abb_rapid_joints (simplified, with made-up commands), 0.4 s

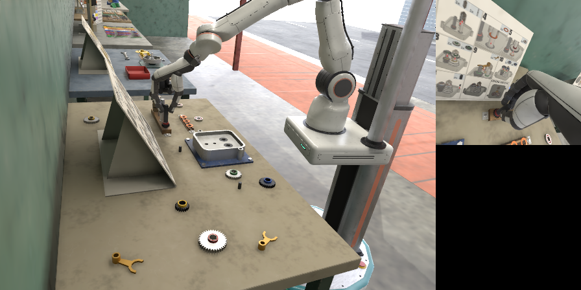R joints 0 16 109 -39 26 39, 690 -28 101, 1 0 -100, 94 -34 1, 11, tips 21 49 176, 33 81 178, 9 81 178, -14 57 94, -30 56 85. Torso joints 463. Base. Camera 725 1117 534, -18 -87 -45, -98 16 9
MoveAbsJ [0.2,16.0,108.6,-38.5,26.4,39.1], v10, fine, tool0;
g_MoveTo 10.8;
Set_thumb [21.5,49.2,176.3];
Set_index [33.3,81.1,177.9];
Set_middle [8.5,81.5,177.6];
Set_ring [-14.0,57.4,94.1];
Set_little [-30.2,55.6,84.7];
Set_torso [462.8];
Set_base [0.0,0.0,0.0];

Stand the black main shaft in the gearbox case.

g_MoveTo 0.0;
Set_thumb [22.4,59.0,173.6];
Set_index [32.6,76.4,176.3];
Set_middle [8.6,77.0,175.8];
Set_ring [-14.0,57.4,90.1];
Set_little [-29.8,55.6,80.7];
